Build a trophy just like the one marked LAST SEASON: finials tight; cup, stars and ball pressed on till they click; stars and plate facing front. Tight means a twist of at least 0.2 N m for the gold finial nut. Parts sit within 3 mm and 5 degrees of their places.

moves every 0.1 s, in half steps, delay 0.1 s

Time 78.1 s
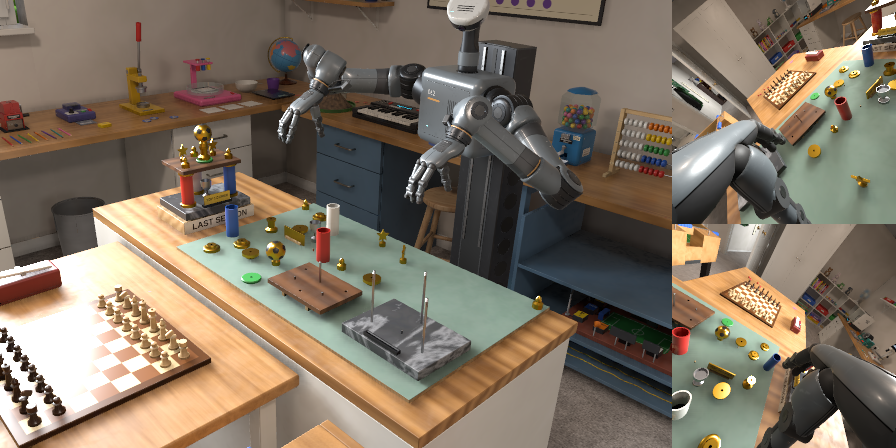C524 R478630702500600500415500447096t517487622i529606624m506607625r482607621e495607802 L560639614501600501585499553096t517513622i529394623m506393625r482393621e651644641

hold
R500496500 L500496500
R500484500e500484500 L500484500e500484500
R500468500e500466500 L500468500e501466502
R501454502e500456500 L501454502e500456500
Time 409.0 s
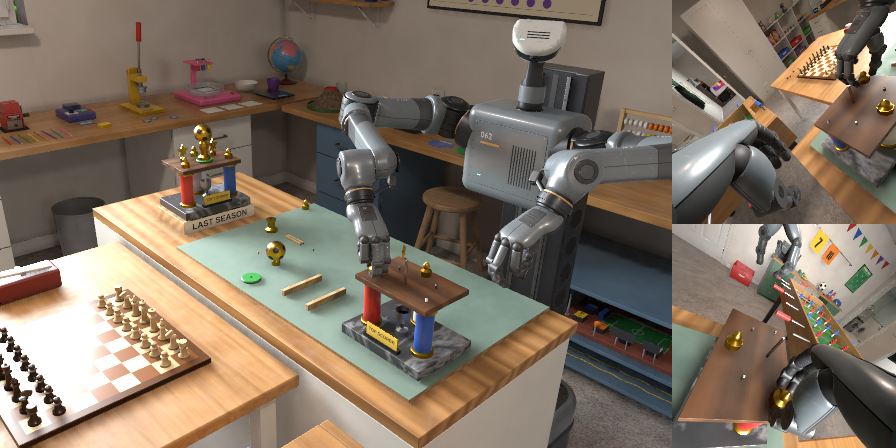C524 R523656546500600497535497407030t517523623i526570625m506570624r487540566e515603659 L583638505500600501588500547035t517479623i526428624m506428624r487460566e690590544

R499500498502414499500t500505500i500496500m500496500
R501498497500418500500i500495500
R503500501500442500500t500504500i500501500m500496500
R504500502503474501500t500503500i500501500m500496500e532504465
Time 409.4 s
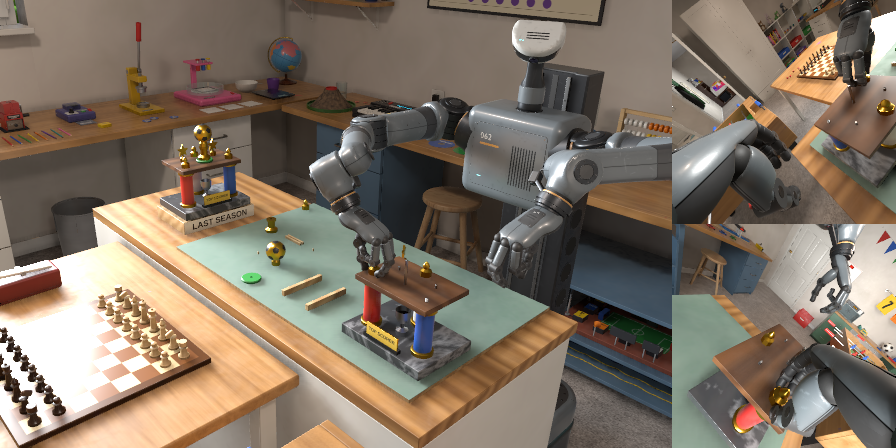C524 R523657546502600498585497447023t517527623i525567625m506566624r487540566e524611642 L583638505500600501588500547035t517479623i526428624m506428624r487460566e690591544

Rt500499500m500496500
R498500501501500502500m500496500
R498500501501520502500t500501500i500499500m500501500
R497500499501552502500t501507499i500497499m500498499r500500499
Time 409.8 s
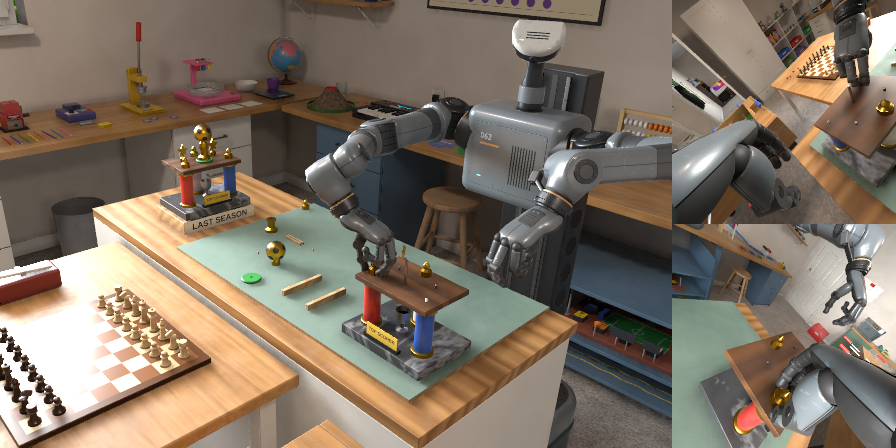C524 R523657546502600499589497455022t517526624i525568625m506562625r487540566e526612640 L583638505500600501588500547035t517479623i526428624m506428624r487460566e690591544

R497502502500572500500t501512498i500495499m500497499r500500497
R501500504500582500500t501515496i499494498m500495498
R502500503498590501500t502515496i499492498m500494498r500500497
R503500501497588499500t503516495i499490497m500493497r500500497
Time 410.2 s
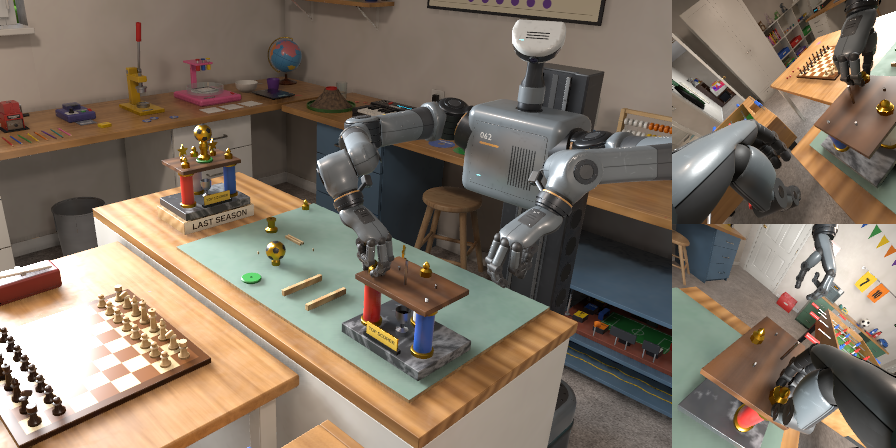C524 R522657546500600499552499414017t516531623i525567624m506561624r487540564e515611657 L583638505500600501588500547035t517479623i526428624m506428624r487460566e690591544

R503500501497584499500r500500497e484468542
R502500499498584501500t503517495i499489498m500493498r500500497 Le500498500
R502500499500584500500r500500497
R502500499498586501500
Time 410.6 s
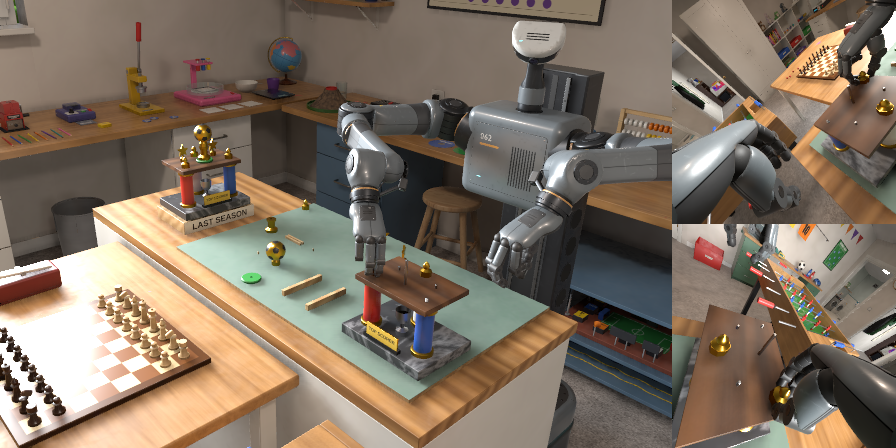C524 R523657547499600498490498401016t516531623i525566625m506560624r487540560e513605662 L583638505500600501588500547035t517479623i526428624m506428624r487460566e690590544

R502502499498592501500i499490497m500494497r500501498
R501502497498596501500e522498447
R499502496498598501500
R498500497499600503500t504518494r500501499
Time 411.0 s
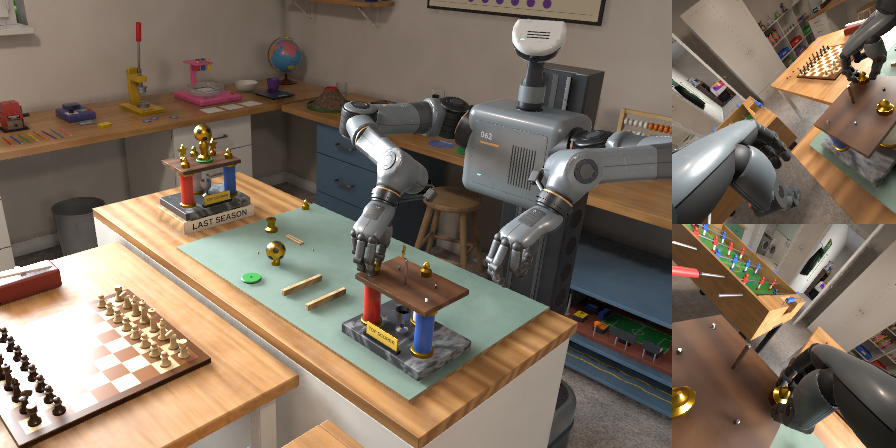C524 R523657547499600498435498424016t515530624i525565625m506559624r487541558e516606656 L583638505500600501588500547035t517479623i526428624m506428624r487460566e690590544

R498500497501600502500e551504418
R497500495501598502500
R497500495501598502500
R498500497501596502500e578494422 Le500502500
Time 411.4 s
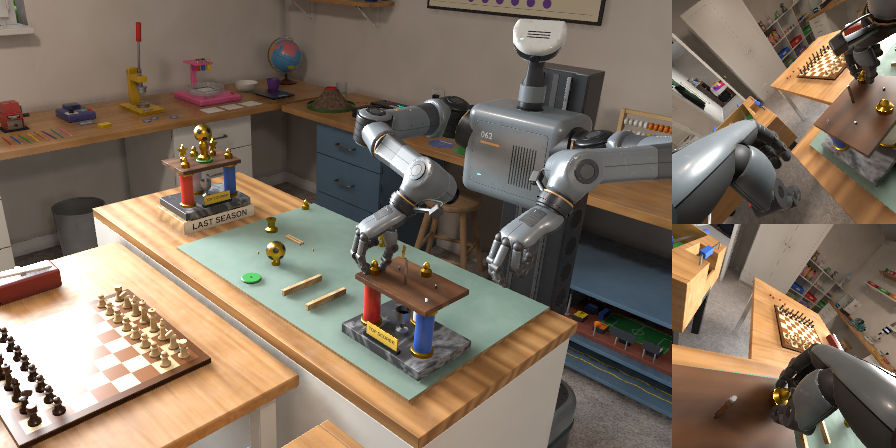C524 R523657547498600500400498497016t514529623i525564624m506559623r487542557e529608635 L583638505500600501588500547035t517479623i526428624m506428624r487460566e690590544

R496500498501590502500t506520494i499493498m500496498r500501500e586470426
R496500498501582502500t506518495i499494498e591478435
R496500498499556503500t503508498i500497499m500498499e572488452
R494498499499524503500t500499500i500499500m500499500r500499500
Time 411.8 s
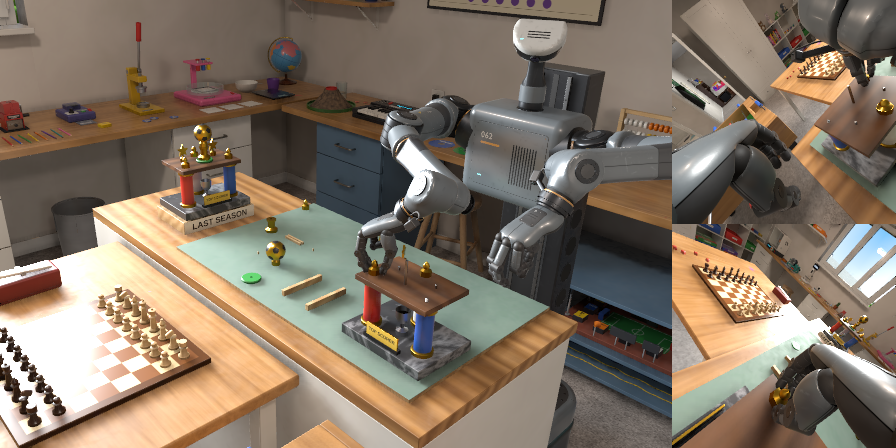C524 R524657547498600501415498553017t515529623i525565624m506560624r486543557e543604624 L583638505500600501588500547035t517479623i526428624m506428624r487460566e690590544

Ri500501500m500501500
Rt500498500
Rt501499500i500503500m500502500
R499500498t501498500i500504500m500504500
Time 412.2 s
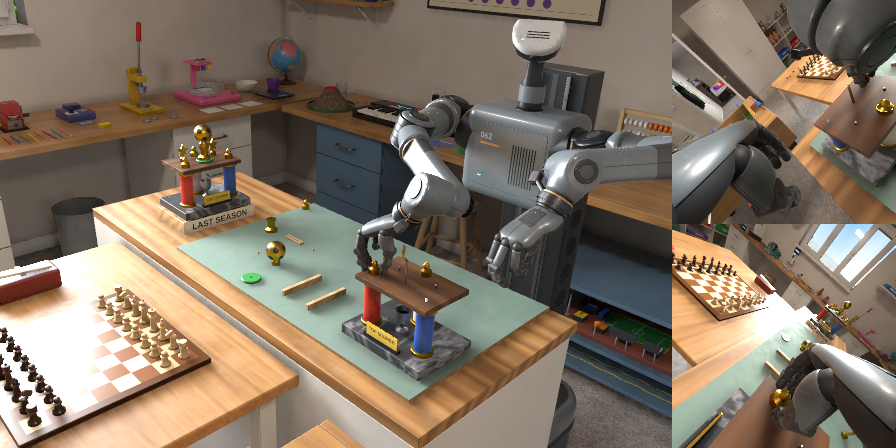C524 R523657547498600501421497561022t513525624i525566624m506561624r487542557e547603622 L583638505500600501588500547035t517479623i526428624m506428624r487460566e690590544

Rt502498500m500508500r500499504
Rt503498499r500499505
Rt503499500m500505501r500499505
Rt501500500r500499506
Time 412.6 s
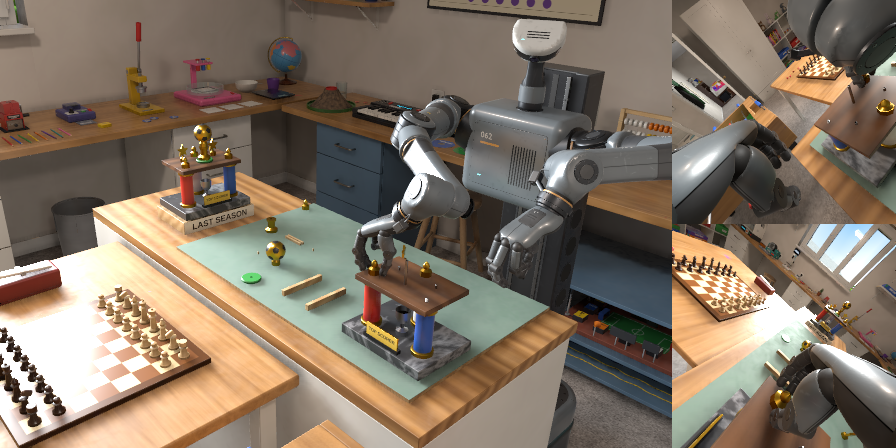C524 R523657547497600501421497561029t516523623i526569624m506568624r487541560e548603622 L583638505500600501588500547035t517479623i526428624m506428624r487460566e690590544

hold
Rt500501500r500500503
hold
Rr500500501
hold
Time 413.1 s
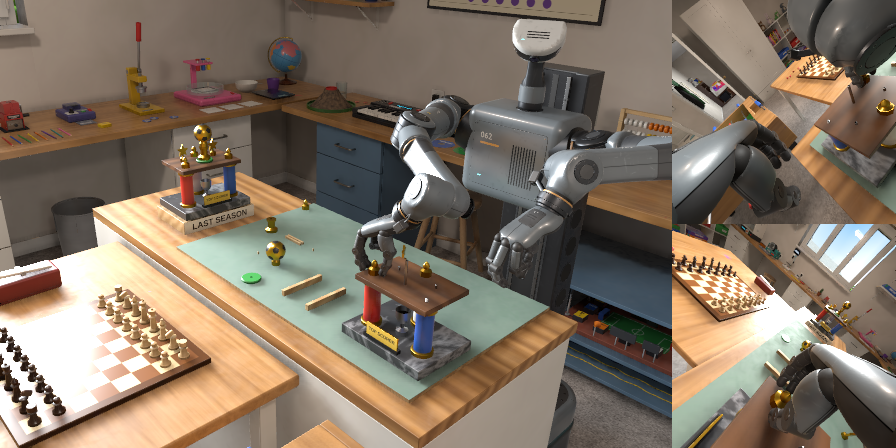C524 R523657547497600501421497561030t517523623i526570624m506570625r487540566e548603622 L583638505500600501588500547035t517479623i526428624m506428624r487460566e690590544

R500500500500476500500
R500500500500444500500e438466544
R498498504500424500500
R498500504500412500500
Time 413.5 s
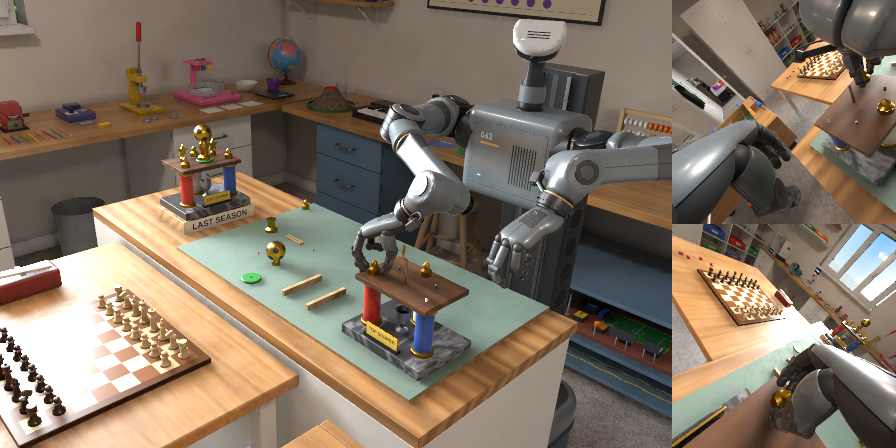C524 R523657546497600501404496529030t517524623i526570624m506570625r487540567e537598630 L583638505500600501588500547035t517479623i526428624m506428624r487460566e690590544

R498500501500404500500
R500500500500400500500e435480579
R500500500499402498500
R500500500501402497500e451494578
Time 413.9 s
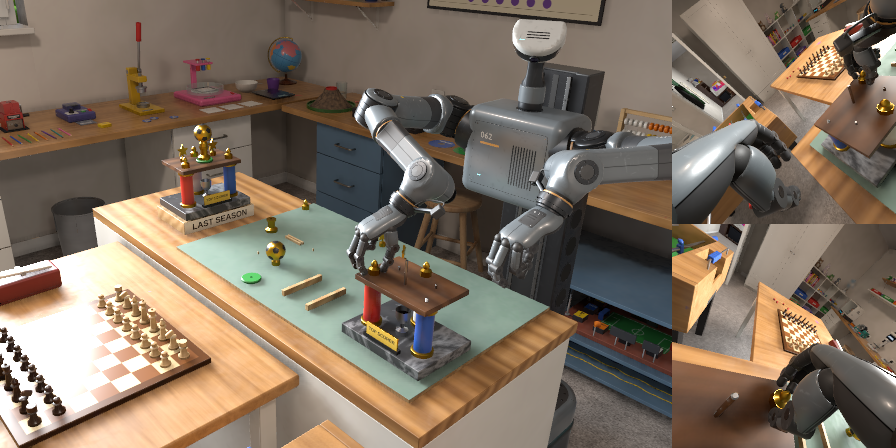C524 R523657546496600499406496465030t517524623i526570624m506570625r487540567e526594642 L583638505500600501588500547035t517479623i526428624m506428624r487460566e690591544

R497500499499400498500
R497500499499400498500e468500564
R497498499499404498500
R499498498499414498500e488498529
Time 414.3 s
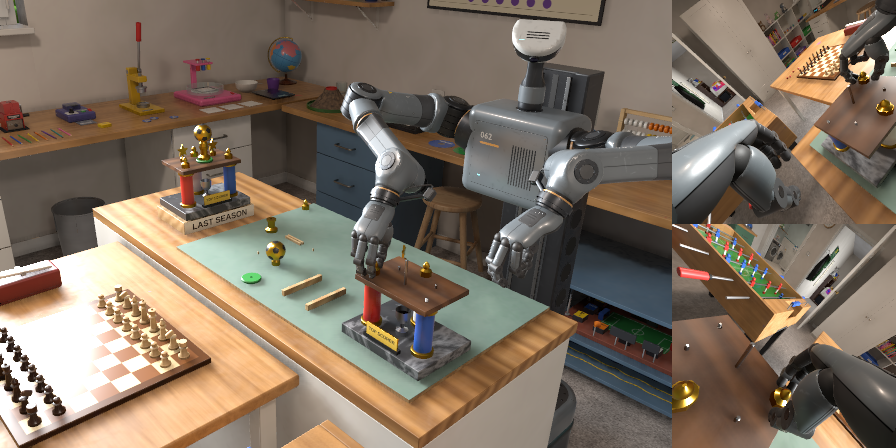C524 R523657547498600499456498410029t517524623i526570624m506570625r487540567e517594658 L583638505500600501588500547035t517479623i526428624m506428624r487460566e690591544

R498498497499424498500
R496498498499428498500
R496500498499428498500
R499498498500426500500e500562478
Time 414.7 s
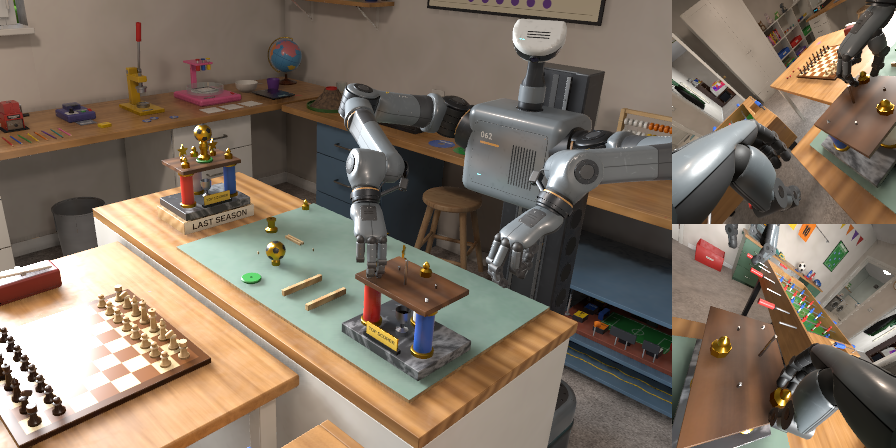C524 R523657546500600498513498401029t517524623i526570624m506570625r487540567e515595661 L583638505500600501588500547035t517479623i526428624m506428624r487460566e690590544

R501498497500418500500e509586456
R497502499500408500500t500501500i500499500m500498500
R498502501500412500500t500504500i500496500m500495500
R502500499500424500500m500495500
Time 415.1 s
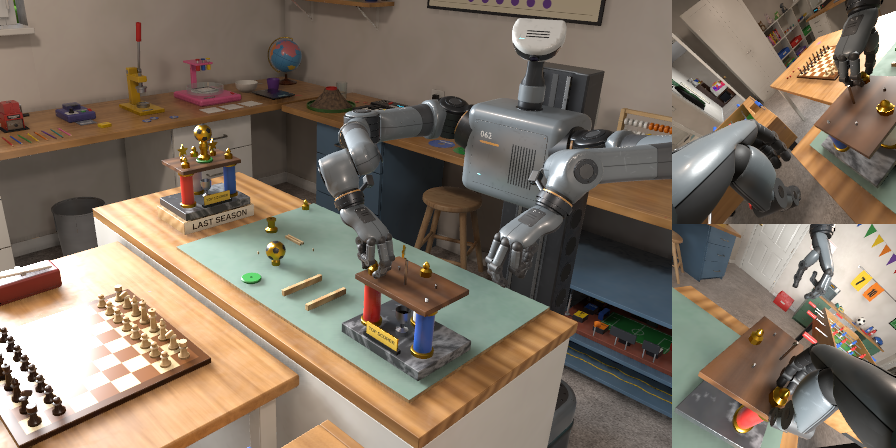C524 R523657546501600498570497428028t517524623i526569624m506569625r487540567e518609652 L583638505500600501588500547035t517479623i526428624m506428624r487460566e690590544

R502498499501434502500t500504500i500496500m500495500
R503500501503456501500t500503500i500501500m500495500e558500432
R501502502t500499500m500495500
Rm500494500
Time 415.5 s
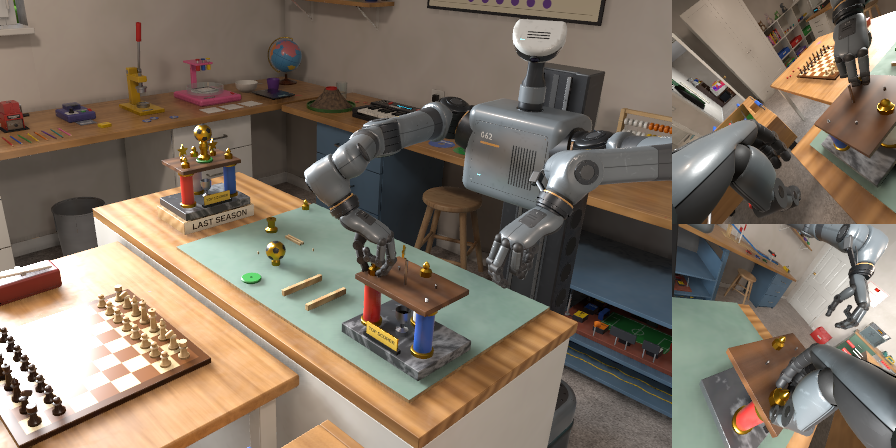C524 R523657546503600499592497462022t517527624i525567625m506562625r487540567e530611635 L583638505500600501588500547035t517479623i526428624m506428624r487460566e690591544

R498500501501502502500t500503499i500499500m500499499
R498500501501522502500t501510498i500495499m500496498r500500498
R497502502501548502500t501515496i499493498m500494496r500500497
R498500504500562500500t501515496i500494498m500493497r500500497
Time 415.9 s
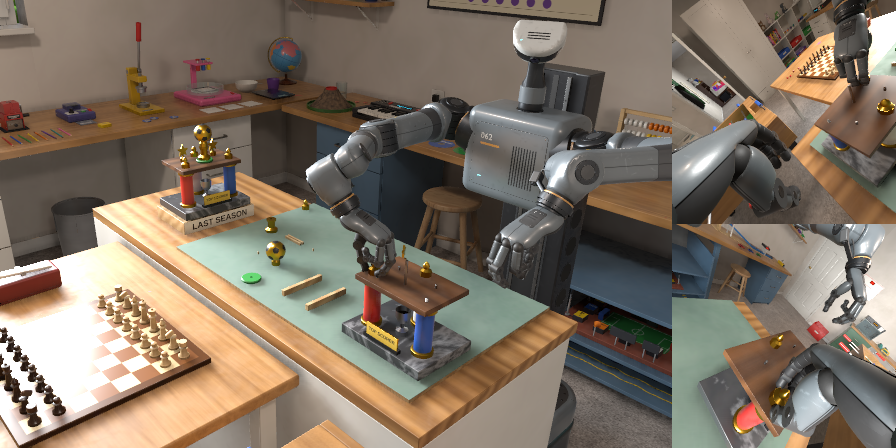C524 R523657546501600499584498446018t516529623i525566624m506560624r487540565e524613642 L583638505500600501588500547035t517479623i526428624m506428624r487460566e690591544

R499500503500574500500t502516496i499493498m500493497r500500497
R501500502500586500500i499491498m500492497r500500497e455488580
R501500502497588499500r500500497
R501500502497584499500r500500497
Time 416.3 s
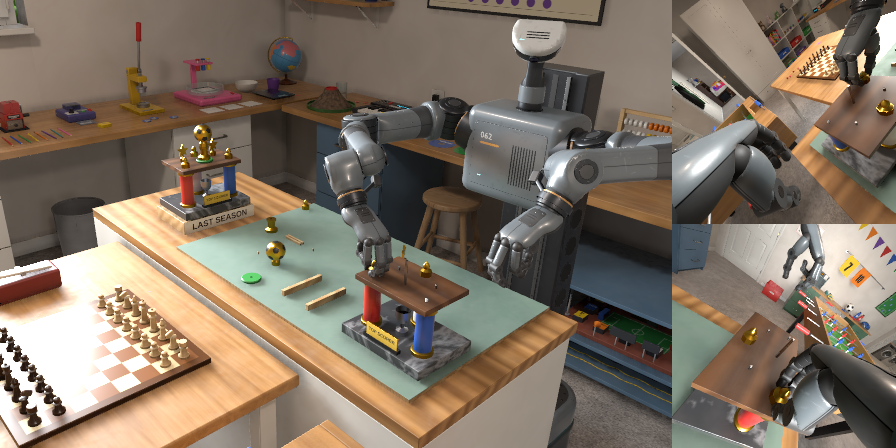C524 R523657546500600499545499411016t516530623i525566624m506560624r487540562e516612655 L583638505500600501588500547035t517479623i526428624m506428624r487460566e690591544

R501500502498582501500t503515495r500500497e488468532
R500500500500584500500
R502502499498586501500
R502502499498590501500r500501499e509492477
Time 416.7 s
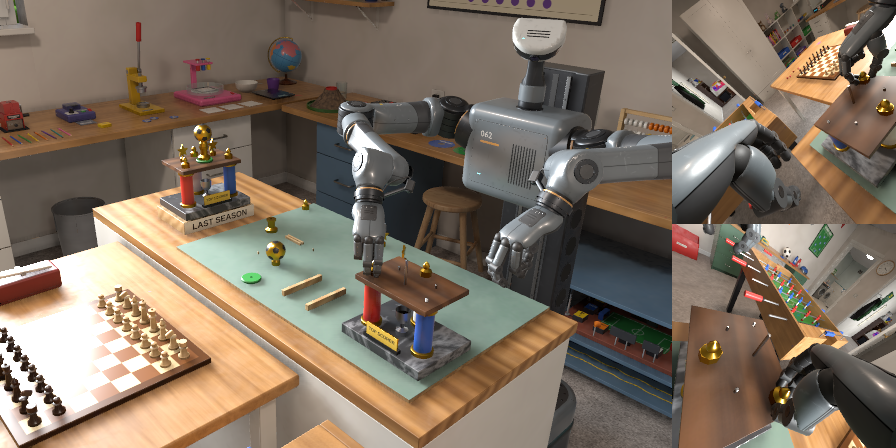C524 R523657547499600498484498401016t517530623i525566624m506559624r487540558e513606662 L583638505500600501588500547035t517479623i526428624m506428624r487460566e690590544

R500500500498596501500
R499500498500600500500
R498500497501600502500m500494497r500501499
R498500497501600502500e547502419
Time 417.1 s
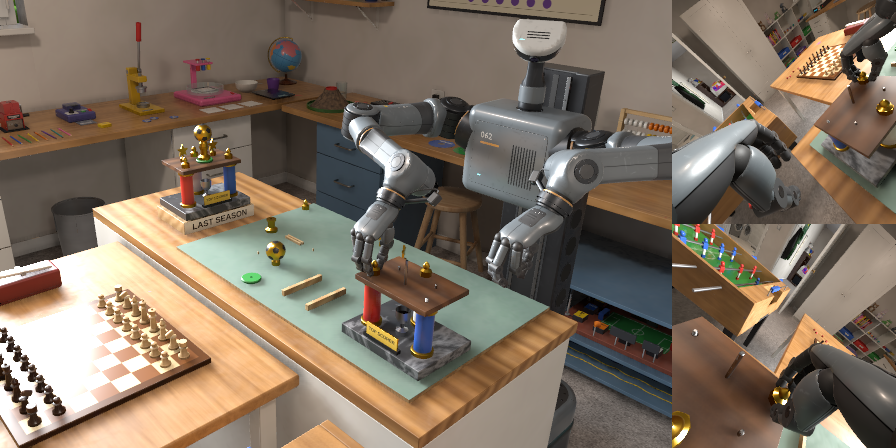C524 R523657547498600499417498445016t517529623i525565624m506558624r487541557e518607651 L583638505500600501588500547035t517479623i526428624m506428624r487460566e690591544

R498500497499600503500
R498500497501600502500
R498500497501600502500e576502419
R498502497501594502500e585476422 Le500506500
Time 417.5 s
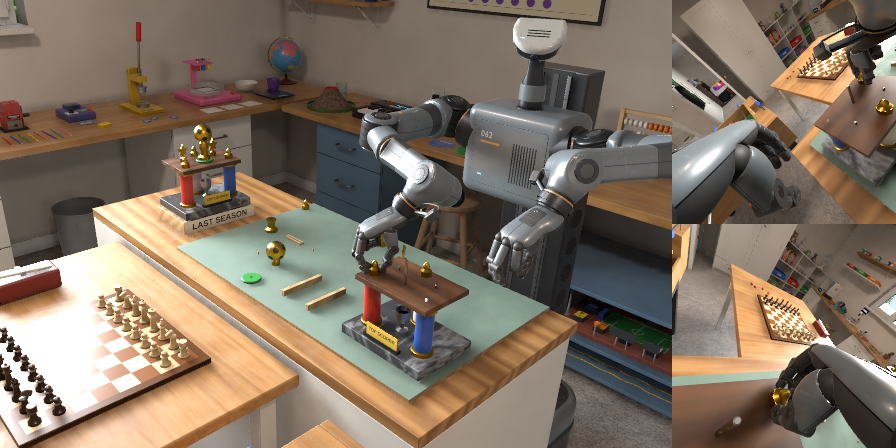C524 R523657547498600500400498508016t515528623i525564624m506558624r487542557e528608638 L583638505500600500588500547035t517479623i526428624m506428624r487460566e690590544

R496502498503588501500t505518495i500495498m500495498r500501500e596468427
R496500498501570502500t503510498i500497499m500497499e588480441
R496498498501536502500t501501500i500499500m500499500r500499500
Rt500499500i500501500m500500499r500499500
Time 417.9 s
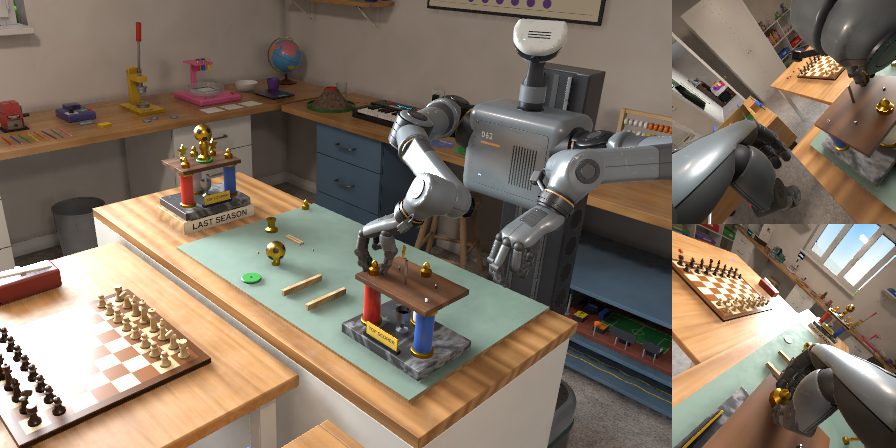C524 R524657547497600502420497560017t515528623i525565624m506560624r486543557e546603623 L583638505500600501588500547035t517479623i526428624m506428624r487460566e690591544

Rt501498500i500501500m500501499
Rt501498500i500502500m500502500
Rt501499500i500503500m500503500
Rt501498500m500504500
